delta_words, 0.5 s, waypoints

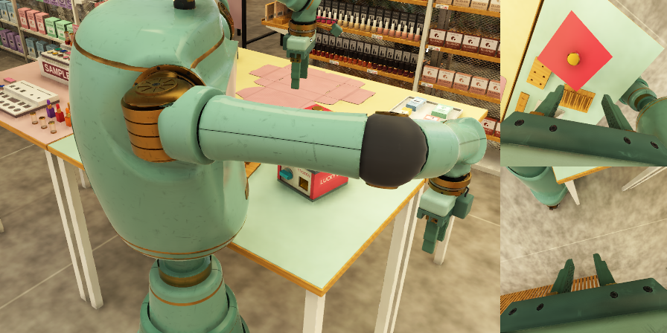R 343 608 735, 0 100 0, 65 0 76, 37. L 129 490 1253, -1 100 0, -34 0 -94, 70. Base. Camera 831, 0 52 85, 100 0 0

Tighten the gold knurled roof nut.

done
